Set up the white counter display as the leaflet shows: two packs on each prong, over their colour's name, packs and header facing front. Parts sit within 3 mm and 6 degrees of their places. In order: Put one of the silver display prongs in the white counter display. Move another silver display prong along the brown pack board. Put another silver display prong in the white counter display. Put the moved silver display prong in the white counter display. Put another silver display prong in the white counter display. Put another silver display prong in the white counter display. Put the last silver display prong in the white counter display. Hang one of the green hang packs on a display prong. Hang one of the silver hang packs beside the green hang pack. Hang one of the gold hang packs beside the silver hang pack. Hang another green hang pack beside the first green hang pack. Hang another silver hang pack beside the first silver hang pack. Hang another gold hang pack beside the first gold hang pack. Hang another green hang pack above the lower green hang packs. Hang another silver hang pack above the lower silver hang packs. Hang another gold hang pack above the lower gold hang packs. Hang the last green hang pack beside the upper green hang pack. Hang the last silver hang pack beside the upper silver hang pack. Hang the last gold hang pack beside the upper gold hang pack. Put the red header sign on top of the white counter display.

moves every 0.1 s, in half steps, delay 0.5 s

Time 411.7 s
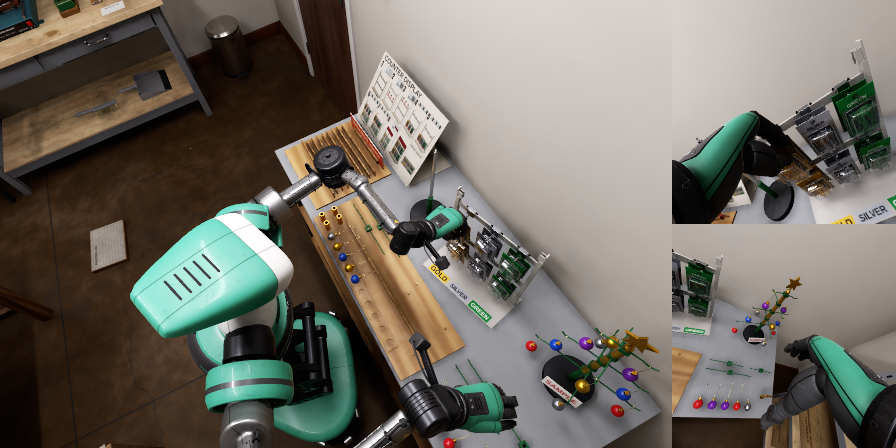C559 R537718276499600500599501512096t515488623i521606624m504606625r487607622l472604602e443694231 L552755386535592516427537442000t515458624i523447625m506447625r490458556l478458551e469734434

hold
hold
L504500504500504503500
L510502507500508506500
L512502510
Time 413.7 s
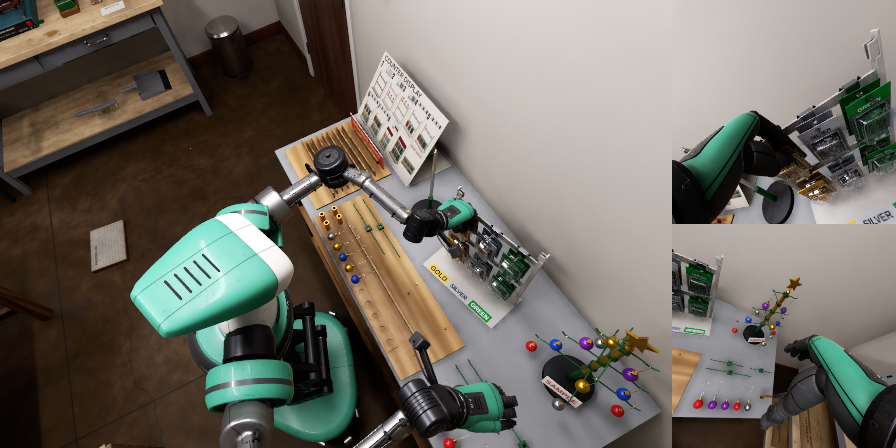C559 R537718276500600500599501512096t515488623i521606624m504606625r487607622l472604602e443695231 L558757390528595512426530440000t515459624i523447625m506447625r490458556l478458551e470734433

Lt501509501i500499500
Lt501511502i500499500m500499500
Lt499509501m500499500
Lt498508500
Lt497507500
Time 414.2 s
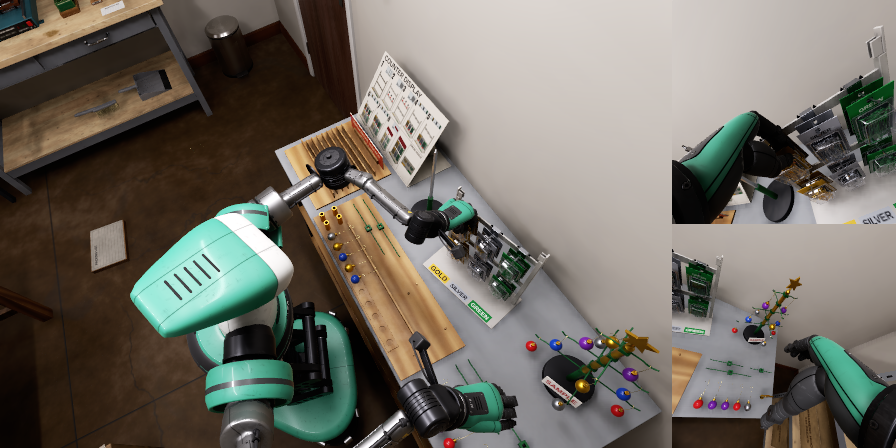C559 R537718276500600500599501512096t515488623i521606624m504606625r487607622l472604602e443695231 L558757390528595513426530439000t515463624i523447625m506448625r490458556l479458551e470734433

Lt498508500
Lt498508500
Lt499508499
Lt499507499
hold
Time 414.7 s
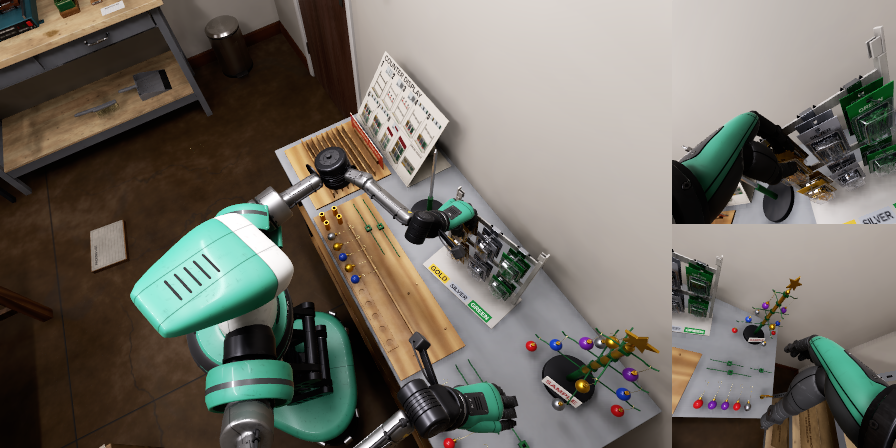C559 R537718276499600500599501512096t515488623i521606624m504606625r487607622l472604602e443695231 L558757390528595513426530440014t514476626i523447625m506447625r490458556l479458551e470734433

hold
hold
L500492500
L500484500t500499500
L497472500
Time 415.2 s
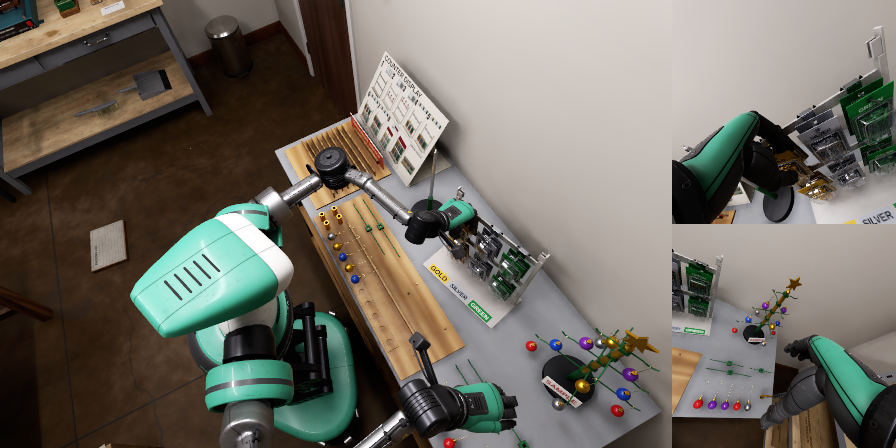C559 R537718276499600500599501512096t515488623i521606624m504606625r487607622l472604602e443695231 L558757390528595513426530440025t512487625i523447625m506447625r490458556l479458551e470734433

L496466498
L497474497
L499490499
hold
hold
